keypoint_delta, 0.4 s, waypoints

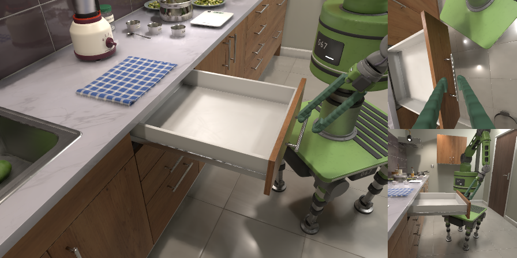R 352 591 791, -45 87 21, 78 50 -37, 34. Camera 1440, -2 61 79, 100 4 0

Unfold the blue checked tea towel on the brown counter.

R456417527502500508507503499
